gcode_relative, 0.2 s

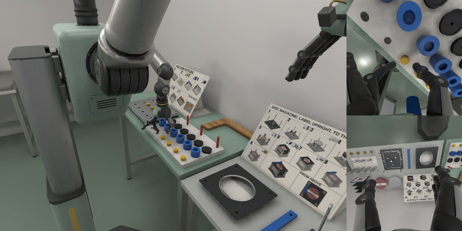R 403 -539 498, 0 0 -100, 0 100 0, 126, tips 0 -75 145, 23 74 147, 0 74 147, -23 74 147. L 368 135 51, 0 0 -100, 70 -71 0, 37, tips 0 28 145, 23 -103 129, 0 -26 147, -23 -102 129. Base. Camera -68 -729 622, 45 77 -45, 87 -50 1

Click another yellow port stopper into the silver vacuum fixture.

T1 G91 G1 X-0.2 Y0.3 Z0.2
T2 G91 G1 X-1.8 Y-3.2 Z-8.2 A0.0 B0.0 C0.0 S36.3
